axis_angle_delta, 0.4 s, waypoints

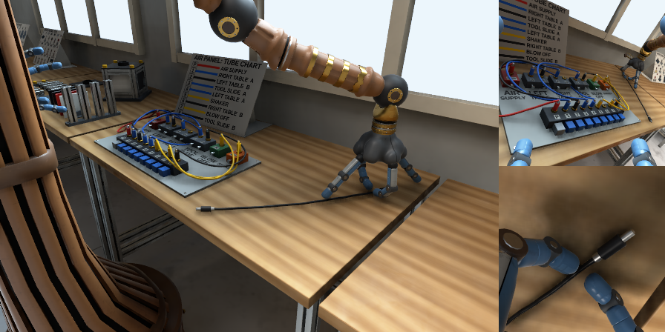R 618 -636 8, 0 0 -100, -45 -89 0, 16, tips 0 -18 163, 146 0 158, 0 18 163, -146 0 157. L 123 296 244, 84 -55 1, -19 -26 95, 195, tips 0 110 179, 110 0 179, 0 -109 179, -109 0 179. Camera -220 -1006 505, 63 64 -44, 72 -70 0

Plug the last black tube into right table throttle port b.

right position: 0.0 0.0 -0.6; rotation: -0.70 -0.72 0.01 0.1; gripper: 1.6; thumb: 0.0 0.0 0.0; index: 0.0 0.0 0.0; middle: 0.0 0.0 -0.1; ring: 0.0 0.0 0.0
left position: 0.0 0.0 0.0; rotation: -0.95 -0.25 -0.17 0.1; thumb: 0.0 0.1 0.0; index: 0.0 0.0 0.0; middle: 0.0 0.0 0.0; ring: -0.1 0.0 0.0
